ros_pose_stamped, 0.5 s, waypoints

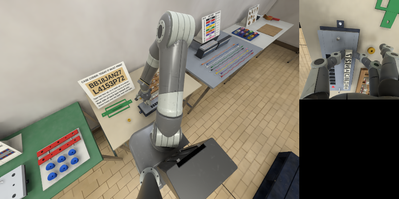R 430 -81 73, 2 1 -100, 99 14 2, 21, tips 0 -24 176, 30 97 176, 0 21 178, -30 94 176. Base. Camera 0 122 872, 46 -26 -85, -50 -87 0
pose: {position: {x: 0.4304, y: -0.0807, z: 0.0727}, orientation: {x: 0.655, y: 0.756, z: 0.010, w: 0.006}}
gripper: {position: 0.0211}
thumb: {thumb_x: 0.0000, thumb_y: -0.0238, thumb_z: 0.1755}
index: {index_x: 0.0303, index_y: 0.0971, index_z: 0.1758}
middle: {middle_x: 0.0000, middle_y: 0.0206, middle_z: 0.1777}
ring: {ring_x: -0.0303, ring_y: 0.0941, ring_z: 0.1759}
base: {forward: 0.0000, left: 0.0000, turn_left: 0.000}

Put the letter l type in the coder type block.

pose: {position: {x: 0.4735, y: -0.1201, z: 0.1006}, orientation: {x: 0.655, y: 0.756, z: 0.010, w: 0.006}}
gripper: {position: 0.0392}
thumb: {thumb_x: 0.0000, thumb_y: -0.0324, thumb_z: 0.1756}
index: {index_x: 0.0303, index_y: 0.1232, index_z: 0.1580}
middle: {middle_x: 0.0000, middle_y: 0.0296, middle_z: 0.1777}
ring: {ring_x: -0.0303, ring_y: 0.1225, ring_z: 0.1593}
base: {forward: -0.0001, left: 0.0000, turn_left: 0.000}
